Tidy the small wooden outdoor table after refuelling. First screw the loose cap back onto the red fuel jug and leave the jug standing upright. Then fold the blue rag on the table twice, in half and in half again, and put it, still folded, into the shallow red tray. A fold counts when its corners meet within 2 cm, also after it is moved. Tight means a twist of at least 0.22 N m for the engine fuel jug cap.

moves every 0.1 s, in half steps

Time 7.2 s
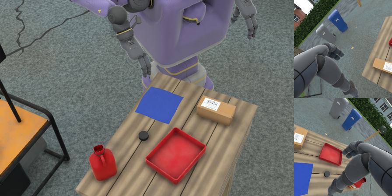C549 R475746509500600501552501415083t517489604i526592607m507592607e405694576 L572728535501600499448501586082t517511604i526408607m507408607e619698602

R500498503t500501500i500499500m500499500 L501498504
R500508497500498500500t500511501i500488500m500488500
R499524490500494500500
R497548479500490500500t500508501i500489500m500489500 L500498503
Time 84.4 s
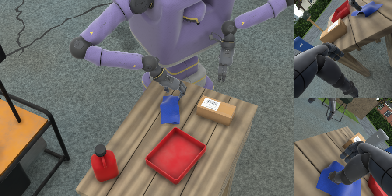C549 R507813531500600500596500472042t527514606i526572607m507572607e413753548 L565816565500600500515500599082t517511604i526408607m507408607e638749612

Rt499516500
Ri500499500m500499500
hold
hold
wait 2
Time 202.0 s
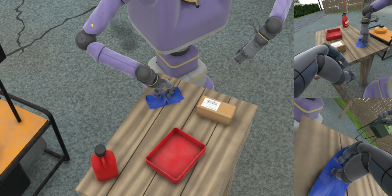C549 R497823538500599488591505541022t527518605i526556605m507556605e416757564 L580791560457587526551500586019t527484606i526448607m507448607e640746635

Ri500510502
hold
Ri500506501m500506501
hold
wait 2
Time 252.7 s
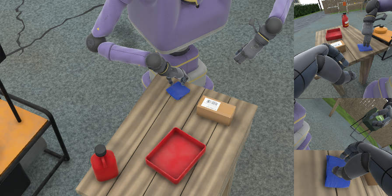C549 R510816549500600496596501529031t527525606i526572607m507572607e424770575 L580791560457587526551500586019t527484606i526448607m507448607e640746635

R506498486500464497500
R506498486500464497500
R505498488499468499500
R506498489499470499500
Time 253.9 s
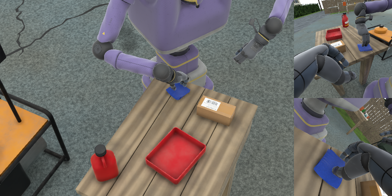C549 R513816543505600498575498566031t527525606i526572607m507572607e433769561 L580791560457587526551500586019t527484606i526448607m507448607e640746635

R499520501
R499522501499500501500
R499516501
R500510500
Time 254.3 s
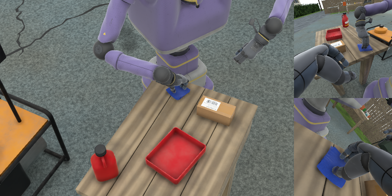C549 R513821543504600497575499567031t527525606i526572607m507572607e433770562 L580791560457587526551500586019t527484606i526448607m507448607e640746635

hold
R500500503
R500498503
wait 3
R500500500
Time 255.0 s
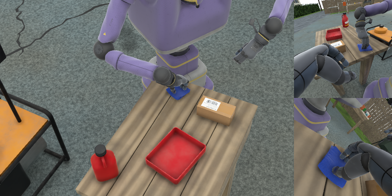C549 R513821543504600497575499566031t527525606i526572607m507572607e434770562 L580791560457587526551500586019t527484606i526448607m507448607e640746635

R501502501500504500500
R504502502499512499500
R506502500499522499500
R507502502500530500500
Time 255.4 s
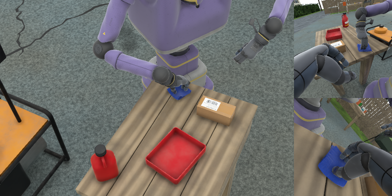C549 R514822543504600496582499557031t527525606i526572607m507572607e433771564 L580791560457587526551500586019t527484606i526448607m507448607e640746635

R510500505500534500500
R511502506500536500500
R511502506500536500500
R512500508500536500500
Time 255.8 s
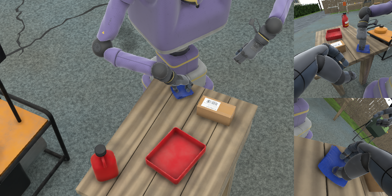C549 R516822543503600495594499534031t527525606i526572607m507572607e431773569 L580791560457587526551500586019t527484606i526448607m507448607e640746635

R514500509500536500500
R514502509500536500500
R514502509500536500500
R513500512500536500500
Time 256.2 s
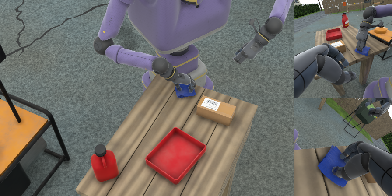C549 R519822545502600495600499508031t526525606i526572607m507572607e432776576 L580791560457587526551500586019t527484606i526448607m507448607e640746635

R515502514500536500500
R515502514500538500500
R515502514500536500500
R516502515500536500500
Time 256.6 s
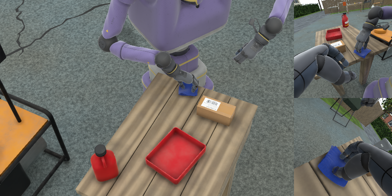C549 R523822547500600494598499481031t526525606i526572607m507572607e435780586 L580791560457587526551500586019t527484606i526448607m507448607e640746635

R516502515500536500500
R516502515500536500500
R513502515500532500500
R512502513500528500500
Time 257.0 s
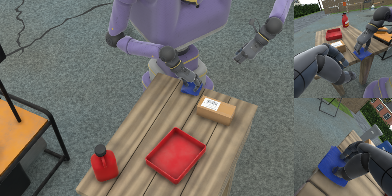C549 R526822549499600495590498457031t526525606i526572607m507572607e442785598 L580791560457587526551500586019t527484606i526448607m507448607e640746635

R506502510500520500500
R502502506
hold
hold
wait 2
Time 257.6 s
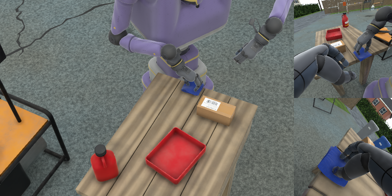C549 R527822550499600495587498452031t526526606i526572607m507572607e445786602 L580791560457587526551500586019t527484606i526448607m507448607e640746635

R500496503
R499488501
R499478501
R499472501
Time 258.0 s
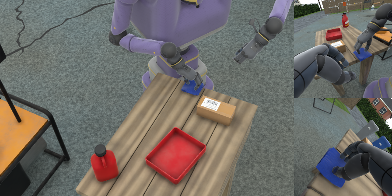C549 R527819550499600495588498452031t527526606i526572607m507572607e445786602 L580791560457587526551500586019t527484606i526448607m507448607e640746635

R500472503500490500500
R500480506500486500500
R501490504500492500500
hold
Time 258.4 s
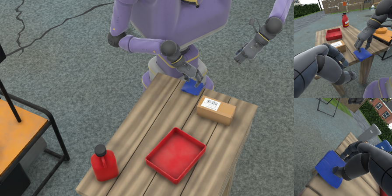C549 R527816550499600495590499457031t527526606i526572607m507572607e444785599 L580791560457587526551500586019t527484606i526448607m507448607e640746635

R499498501
R499498501t501490500i500491500m500491500
Rt501480500i500492501m500492501
Rt501480500i500492501m500492501
Ri500492501m500492501
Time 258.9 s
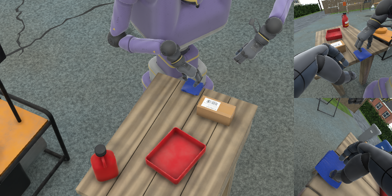C549 R527816550499600495590499457038t527511606i526565608m507565608e444785598 L580791560457587526551500586019t527484606i526448607m507448607e640746635

Rt500493499i500491500m500491500
Ri500490499m500490499
Ri500490499m500490499
Ri500493499m500493499
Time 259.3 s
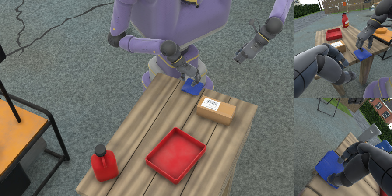C549 R527816550499600495590499457034t527504605i526554607m507554607e444785598 L580791560457587526551500586019t527484606i526448607m507448607e640746635

hold
hold
hold
R503498503500492503500
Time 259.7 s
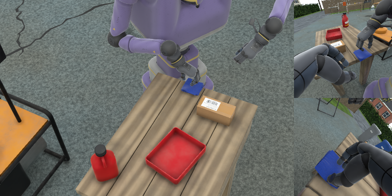C549 R528816551499600495591499458031t528504605i526550607m507550607e444785598 L580791560457587526551500586019t527484606i526448607m507448607e640746635

R504496504500484506500
R507496505501478510500
R509496508501472513500
R509498508499468514500
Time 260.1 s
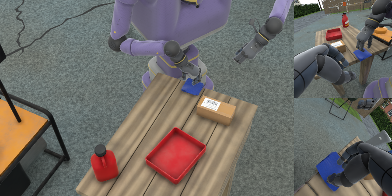C549 R529815552492599494597506475031t528504605i526550607m507550607e445785591 L580791560457587526551500586019t527484606i526448607m507448607e640746635

R511498509501468513500
R511496509501468513500
R511496506501468513500
R511496506501468513500
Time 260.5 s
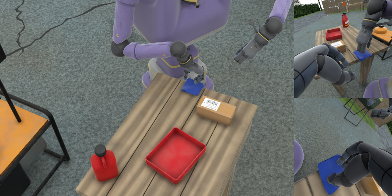C549 R532815553484598491599516500031t527504605i526550607m507550607e449784581 L580791560457587526551500586019t527484606i526448607m507448607e640746635

R511496509501466516500
R511498509501466516500
R509498508501468513500
R508498509501468513500
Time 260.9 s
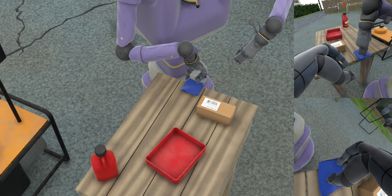C549 R534815554476596487593527524031t527504605i526550607m507550607e455783573 L580791560457587526551500586019t527484606i526448607m507448607e640746635

R509500510501468513500
R511500509499468514500
R509502510496468514500
R509504513494470514500
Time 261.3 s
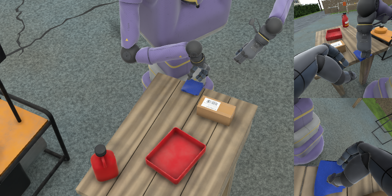C549 R536816556470593478581537545031t527504605i526550607m507550607e461782567 L580791560457587526551500586019t527484606i526448607m507448607e640746635

R510506515491470514500
R510508515491468514500
R508512515491468514500
R505512514491470514500
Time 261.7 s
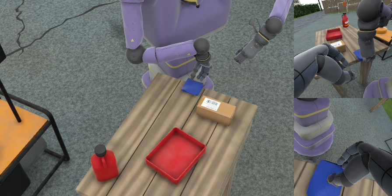C549 R538818558467587464564548560031t527504605i526550607m507550607e468781563 L580791560457587526551500586019t527484606i526448607m507448607e640746635

R505512514491470514500
R505514514491470514500
R505516512489472512500
R504520510490478509500
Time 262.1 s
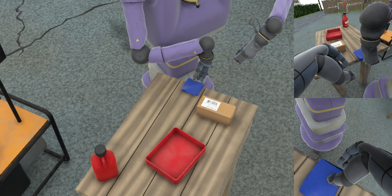C549 R539822560468581451545559568031t527504605i526550607m507550607e473780562 L580791560457587526551500586019t527484606i526448607m507448607e640746635

R504522510488484508500
R501518507491488505500
R498510504494492502500
R499504501
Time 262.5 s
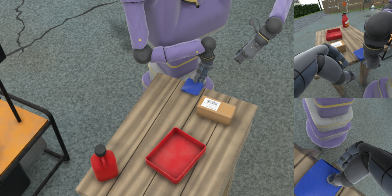C549 R539826561469577444537564567031t527504605i526550607m507550607e475780562 L580791560457587526551500586019t527484606i526448607m507448607e640746635

R499500501499498501500
hold
hold
R499504501493500504500
